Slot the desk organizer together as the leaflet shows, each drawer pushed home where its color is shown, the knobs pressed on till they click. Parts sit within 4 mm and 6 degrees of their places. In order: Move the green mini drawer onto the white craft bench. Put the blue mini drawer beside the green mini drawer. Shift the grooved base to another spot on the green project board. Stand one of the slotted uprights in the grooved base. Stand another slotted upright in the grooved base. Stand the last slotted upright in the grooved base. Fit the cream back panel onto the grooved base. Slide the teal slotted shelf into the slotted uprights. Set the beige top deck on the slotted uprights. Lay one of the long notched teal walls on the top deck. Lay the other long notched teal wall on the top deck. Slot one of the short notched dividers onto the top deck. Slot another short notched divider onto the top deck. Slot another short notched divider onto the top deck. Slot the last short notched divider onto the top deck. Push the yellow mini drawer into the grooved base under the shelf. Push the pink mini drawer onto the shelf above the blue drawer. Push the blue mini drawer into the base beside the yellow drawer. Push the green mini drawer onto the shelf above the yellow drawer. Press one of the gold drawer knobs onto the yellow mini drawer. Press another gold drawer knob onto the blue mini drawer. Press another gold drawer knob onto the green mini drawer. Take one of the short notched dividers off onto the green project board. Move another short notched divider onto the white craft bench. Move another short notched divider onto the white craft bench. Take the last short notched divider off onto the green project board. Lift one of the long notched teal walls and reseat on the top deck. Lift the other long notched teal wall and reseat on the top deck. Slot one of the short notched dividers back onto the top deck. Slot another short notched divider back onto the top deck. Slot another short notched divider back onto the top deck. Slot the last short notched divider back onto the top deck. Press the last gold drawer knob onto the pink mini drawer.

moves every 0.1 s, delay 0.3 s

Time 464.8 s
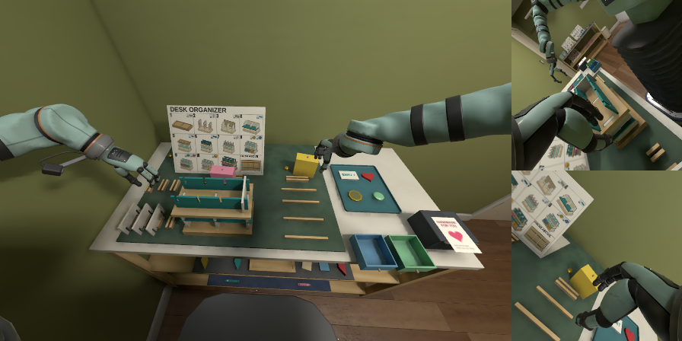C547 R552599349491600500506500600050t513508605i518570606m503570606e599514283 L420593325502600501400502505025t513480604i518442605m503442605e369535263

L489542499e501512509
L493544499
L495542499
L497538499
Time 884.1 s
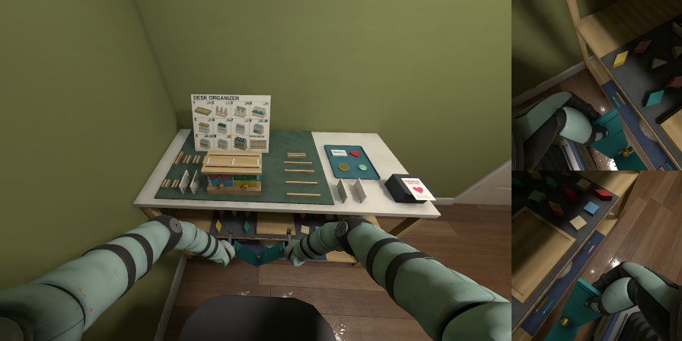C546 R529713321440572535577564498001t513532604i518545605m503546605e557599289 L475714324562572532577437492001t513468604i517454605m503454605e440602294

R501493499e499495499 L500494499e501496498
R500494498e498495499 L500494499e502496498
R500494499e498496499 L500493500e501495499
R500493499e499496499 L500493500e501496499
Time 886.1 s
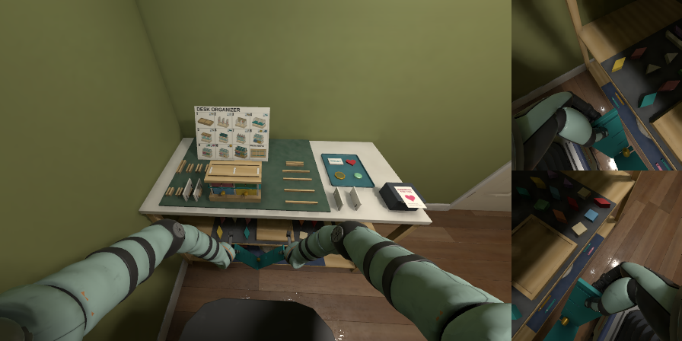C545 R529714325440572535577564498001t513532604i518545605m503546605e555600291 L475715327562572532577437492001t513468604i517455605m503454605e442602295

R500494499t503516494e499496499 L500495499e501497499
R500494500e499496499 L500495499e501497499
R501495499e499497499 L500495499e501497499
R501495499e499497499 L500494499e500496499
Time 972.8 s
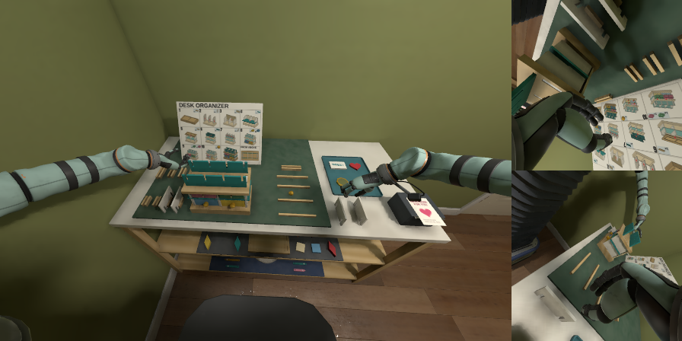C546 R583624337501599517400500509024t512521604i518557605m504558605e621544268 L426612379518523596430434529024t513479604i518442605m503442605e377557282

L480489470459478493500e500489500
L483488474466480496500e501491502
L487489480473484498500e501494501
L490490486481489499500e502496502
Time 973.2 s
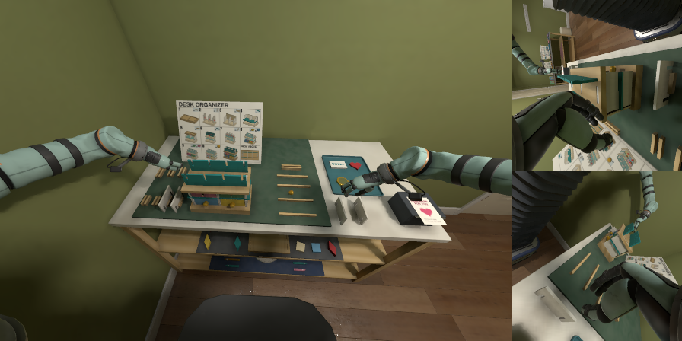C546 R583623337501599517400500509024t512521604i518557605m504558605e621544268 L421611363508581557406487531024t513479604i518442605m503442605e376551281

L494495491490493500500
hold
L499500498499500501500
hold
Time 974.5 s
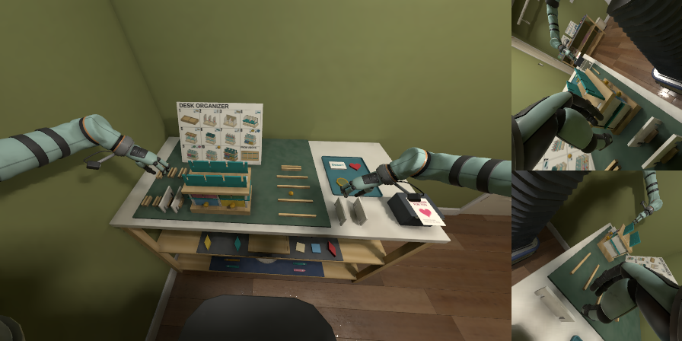C546 R583624337501599517400500509024t512521604i518557605m504558605e621545269 L414608353501598517400500508024t513479604i518442605m503442605e376549281

R500504499 L501510499
R500506498m500499500 L502514499i500501500
R500509498 L503520499m500501500
R500512499t500501500i500499500 L503525498t500499500
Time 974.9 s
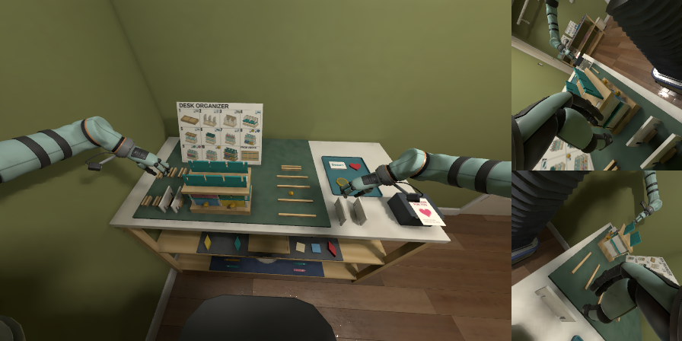C546 R583625337501599517400500509024t512521604i518557605m504558605e621545269 L414610353501598517400500508024t513479604i518442605m503442605e376549281

R500514500 L503526498t500496500i500503500
R501514499 L503527498t500499500i500501500m500501500
R500514499m500499500 L503527499t500497500i500503500
R499513500i500499500 L504527499t499501500i500499500m500501500
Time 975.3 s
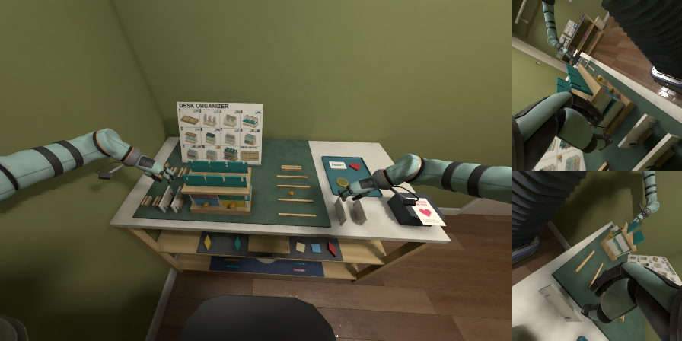C546 R583631337501599517400500509023t512521604i518557605m504557605e621548270 L416620353501598517400500508023t513478604i518443605m503443605e377554282

R500513499t500501500 L503525499i500499500
R501513499 L501521498501499500500
R501513499 L501518498
R500512498 L500514499
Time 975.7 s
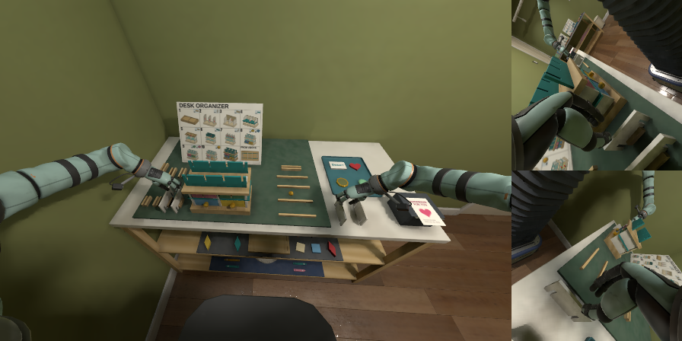C546 R583637337501599517400500509022t512522604i518556605m504556605e620552272 L417633353501599517400500508019t513476604i518445605m503444605e379561284

R499511499 L500512498500500500500
R500510499 L500510498
R500508499 L500508499
R499506499 L500506499
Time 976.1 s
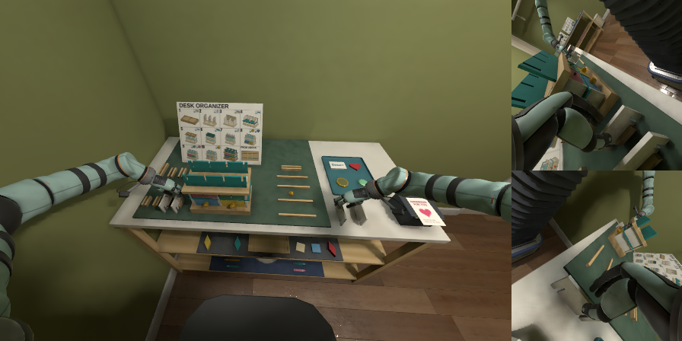C546 R583644337501599517400500509021t513523604i518556605m504556605e619556273 L417641353501598518400500507021t512477604i518444605m503444605e381566285

R499503499 L500504499
R500501499 L500502499
hold
hold
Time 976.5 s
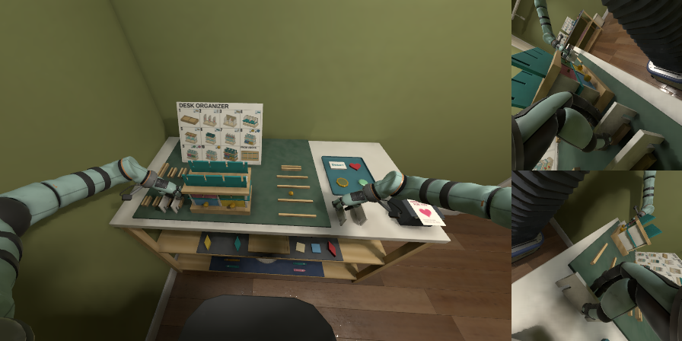C546 R583648337501599517400500509021t513523604i518556605m504556605e618560274 L417645353501598518400500507021t512478604i518444605m503444605e382569285

hold
L501499499
Rt500502500i500497500m500497500 Lt500498500i500503500m500502500
Rt500504500i500495500m500495500 L501498499t500496500i500506500m500504500
Rt500504500i500494500m500495500 L501498499t500496500m500504500
Rt500504500i500494500m500495500 Lt500496500i500506499m500504500
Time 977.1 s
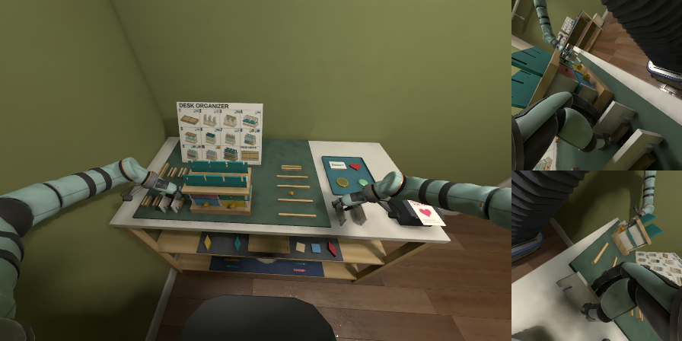C546 R583648337501599517400500509021t513523604i518556605m504556605e618560274 L417646353501598518400500507021t512478604i518444605m503444605e382569286

Rt500504500i500494500m500495500 Lt500496500i500506500m500504500
Rt500504500i500494500m500495500 Lt500496500i500505500m500504500
Rt500504500i500494500m500495500 Lt500496500i500505500m500505500
Rm500495500 Lt500496500i500505499m500505500
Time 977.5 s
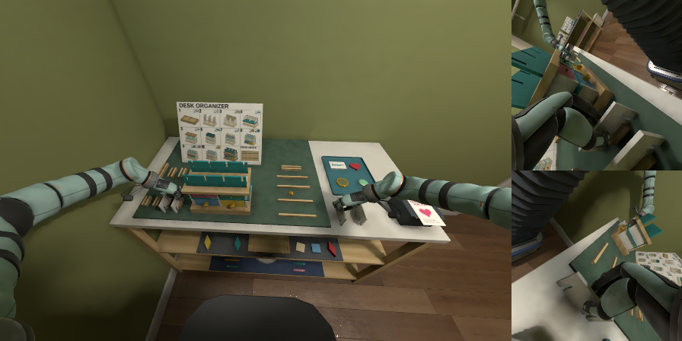C546 R583648337501599517400500509012t513526604i518550606m504551605e618560274 L418646353501598518400500507013t513474604i518449606m503448605e382569286

Rt500503499i500496498m500499499 Lt500501500i500501499m500505500
Rt501509497i499493497m500499498 Lm500505500
Rt502515494i499491496m500497498 Lt501493498i499505498m500500499
Rt502516494i499491496m500496498 Lt501485495i499508497m500501498
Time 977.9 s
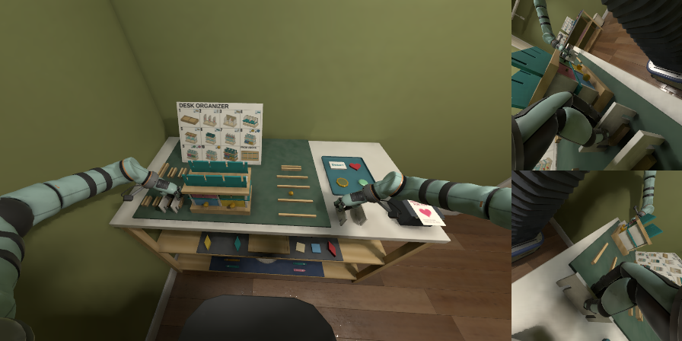C546 R583648337501599517400500509004t513529605i518545606m504545606e618560274 L418646353501598518400500507004t513471605i518455606m503454605e382569286

R499499499i499490496m500495498 Lt502482494i499510497m500502498
hold
Ri498489496 Lt502486495i499511496m501504498
hold
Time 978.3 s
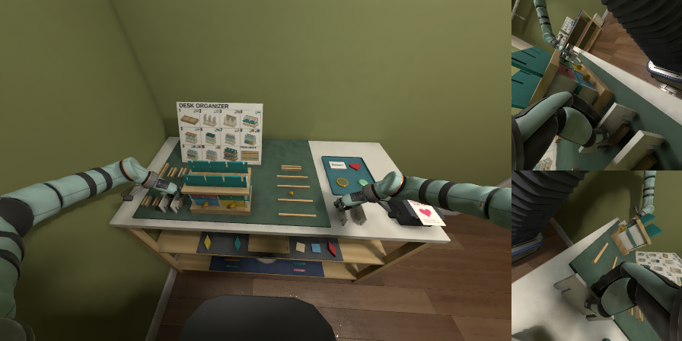C546 R583648337501599517400500509002t513531604i518544606m504546605e618560274 L418646353501598518400500507002t513470604i518456605m503455605e382569286

hold
R500496499 L500496499
R500494499 L500493499
R500490499 L499490499
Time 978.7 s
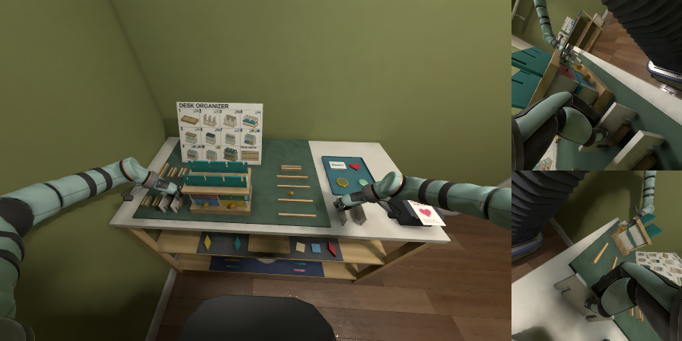C546 R583648337501599517400500509001t512531604i517544606m504546605e618560274 L418646353501598518400500507001t513469604i519456606m504454605e382569286

R499486499 L499486499
R495480499 L500480499
R491475501 L501475499
R485471501 L500472500
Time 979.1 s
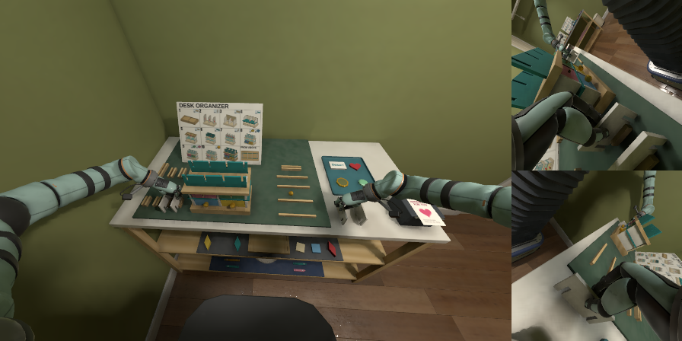C546 R583646337501599517400500510001t512531604i517544606m504546605e618559273 L418644353501598518400500507001t513469604i519456606m504455605e382568285

R479468501 L500469501
R475465501 L500466500
R473463502 L500465500
R473462503 L500465499i498511495
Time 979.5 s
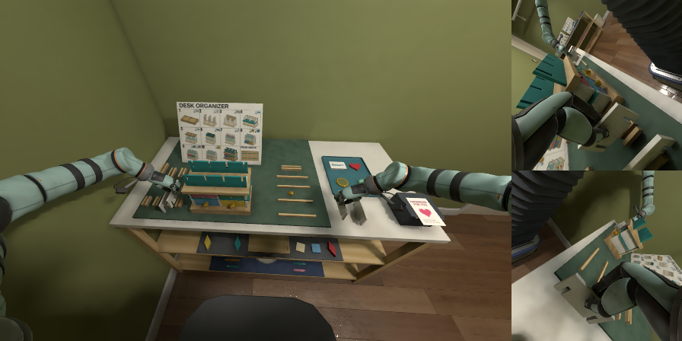C546 R579636338501598517400500510001t512531604i517544606m504545605e619552273 L418634353501598518400500507001t513469604i519456606m504454605e379562284

R474462504 L501466500
R472465505 L501468500
R469468505 L502470500
R467471505 L503472500
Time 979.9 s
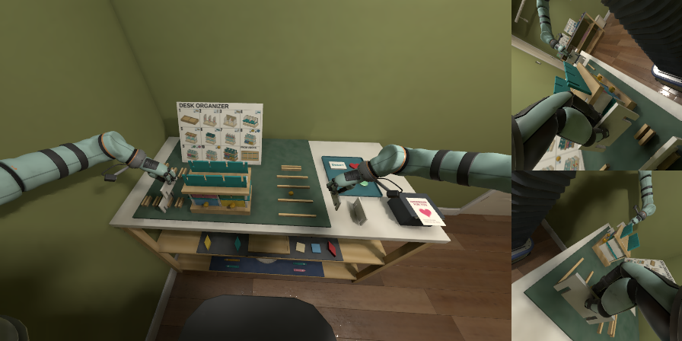C546 R568621339502598517400500510001t512531604i517544606m504545605e618542274 L418619353501598518400500507001t513469604i518456606m504454605e377554282

R465474505500500501500 L504474500
R463477505500500502500 L504477500
R462478506 L505478500
R461479506499500501500 L506478501
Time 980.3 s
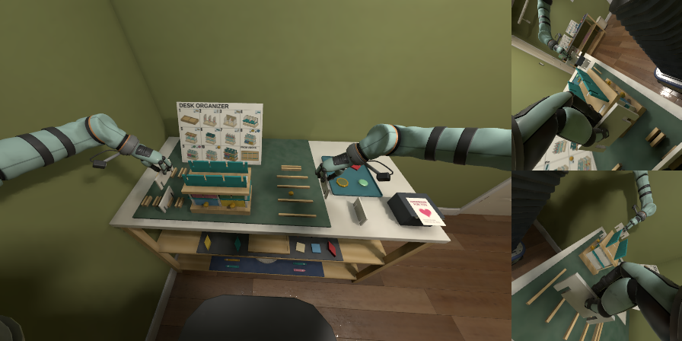C546 R555607342502599517400500509001t512531604i517544606m504545605e613535279 L418607354501598518400500507001t513469604i518456605m504454605e376548282

R461479506499501502500 L507479501
R460480507 L509480500
R459482506 L513481499500500499500
R459485505 L520485500
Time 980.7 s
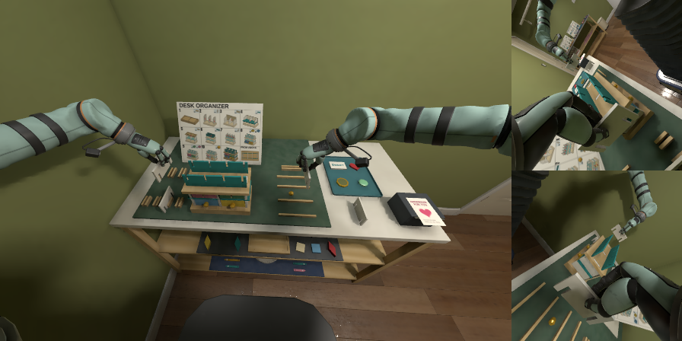C546 R538597346500599516400498510001t512531604i517544606m504545605e605530286 L420597355501598518400500507001t513469604i518456605m504454605e377545282

R458489504 L528490500
R457493504 L537493500
R457496504 L542495500
R459498503 L542497501
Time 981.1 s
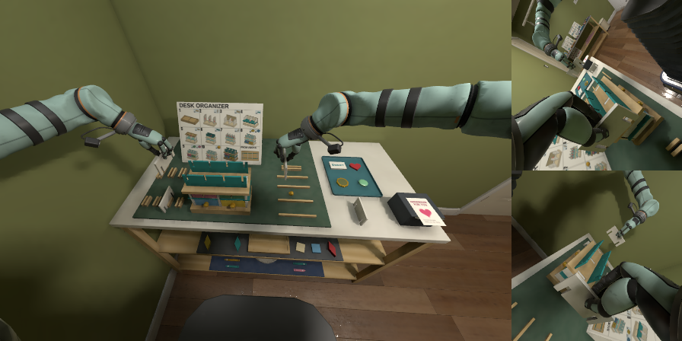C546 R519590349499599515401497510001t512531604i517544606m504545605e593526293 L426590355502598518400501507001t513469604i518456605m504454605e378542283

R463500502 L539500500
R469503501 L532502500
R476505501501500501500 L525504499
R484507500 L518506499
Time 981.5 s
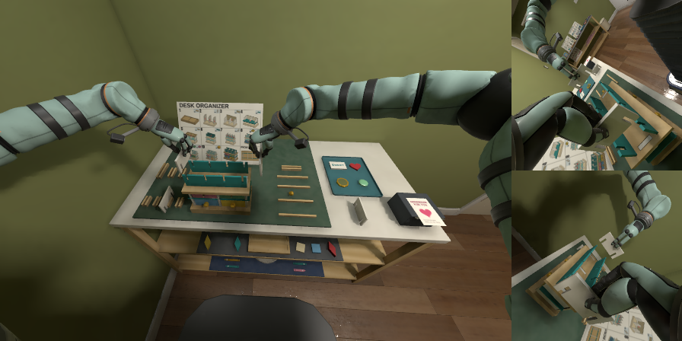C546 R500589352499599515401497510001t512531604i517544606m504545605e578525300 L443588355502598517400501507001t513469604i518456605m504454605e383542289

R491508499 L511507499
R496505499 L506506498i499512494
R498502499 L504503498
hold
